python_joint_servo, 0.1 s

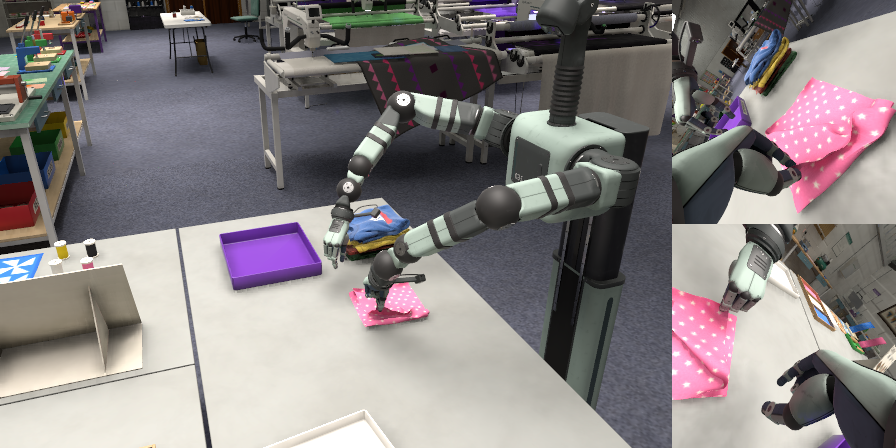R joints 108 31 35 84 8 -11 -72, 589 -169 103, 0 0 -100, 70 71 0, 15, tips 13 20 104, 13 59 105, 6 37 62, -8 34 55. L joints 93 9 46 66 11 -32 -102, 533 -4 49, 0 0 -100, 3 100 0, 0, tips 13 -32 104, 15 -43 104, 5 -38 52, -8 -36 47. Torso joints 779. Base. Camera 989 1163 893, -26 -86 -44, -95 30 -3
right.servo_j([1.889, 0.541, 0.610, 1.467, 0.148, -0.191, -1.251])
right.gripper.move(0.015)
right.move_thumb(0.013, 0.020, 0.104)
right.move_index(0.013, 0.059, 0.105)
right.move_middle(0.006, 0.037, 0.062)
right.move_ring(-0.008, 0.034, 0.055)
left.servo_j([1.624, 0.163, 0.801, 1.160, 0.200, -0.559, -1.778])
left.gripper.move(0.000)
left.move_thumb(0.013, -0.032, 0.104)
left.move_index(0.015, -0.043, 0.104)
left.move_middle(0.005, -0.038, 0.052)
left.move_ring(-0.008, -0.036, 0.047)
torso.move(0.779)
base.move(0.000, 0.000, 0.000)

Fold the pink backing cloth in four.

right.servo_j([1.888, 0.540, 0.611, 1.466, 0.148, -0.192, -1.250])
right.move_thumb(0.013, 0.021, 0.104)
right.move_ring(-0.008, 0.033, 0.055)
left.servo_j([1.641, 0.167, 0.804, 1.176, 0.204, -0.559, -1.770])
left.move_thumb(0.014, -0.042, 0.100)
left.move_index(0.016, -0.035, 0.101)
